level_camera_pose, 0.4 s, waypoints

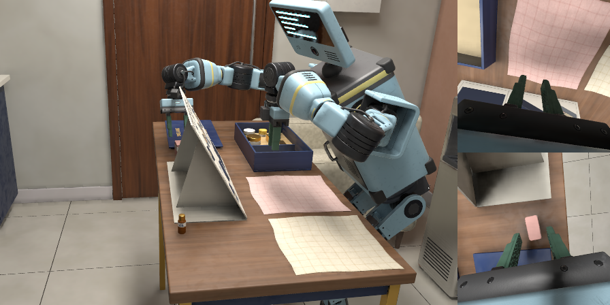R -157 510 1528, 10 94 -33, -96 0 -28, 46. L 153 448 1279, 0 100 0, 17 0 -98, 28. Base. Camera 589, 1 35 94, 100 -4 0
R461628632510594467404500472046 L538612570500600500517500402028 B500500500

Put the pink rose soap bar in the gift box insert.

R462637628
